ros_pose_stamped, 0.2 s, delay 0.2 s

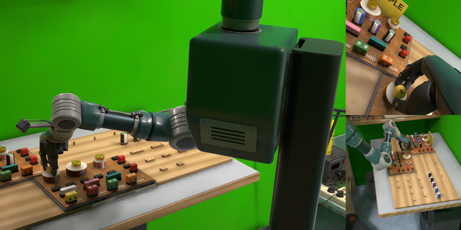R 562 -135 59, 0 -1 -100, 76 -65 0, 22, tips 15 26 125, 26 64 127, 6 64 125, -10 43 56, -22 42 51. Base. Camera -150 931 705, 31 -88 -36, -94 -35 4
pose: {position: {x: 0.5617, y: -0.1354, z: 0.0588}, orientation: {x: 0.910, y: 0.416, z: -0.002, w: 0.002}}
gripper: {position: 0.0224}
thumb: {thumb_x: 0.0151, thumb_y: 0.0263, thumb_z: 0.1246}
index: {index_x: 0.0259, index_y: 0.0636, index_z: 0.1266}
middle: {middle_x: 0.0060, middle_y: 0.0638, middle_z: 0.1255}
ring: {ring_x: -0.0099, ring_y: 0.0434, ring_z: 0.0557}
little: {little_x: -0.0218, little_y: 0.0418, little_z: 0.0511}
base: {forward: 0.0000, left: 0.0000, turn_left: 0.000}

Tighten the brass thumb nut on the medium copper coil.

pose: {position: {x: 0.5612, y: -0.1350, z: 0.0589}, orientation: {x: 0.638, y: 0.770, z: -0.003, w: -0.001}}
gripper: {position: 0.0373}
thumb: {thumb_x: 0.0151, thumb_y: 0.0212, thumb_z: 0.1246}
index: {index_x: 0.0242, index_y: 0.0736, index_z: 0.1258}
middle: {middle_x: 0.0060, middle_y: 0.0728, middle_z: 0.1255}
ring: {ring_x: -0.0099, ring_y: 0.0408, ring_z: 0.0634}
little: {little_x: -0.0216, little_y: 0.0394, little_z: 0.0564}
base: {forward: -0.0001, left: 0.0000, turn_left: 0.000}
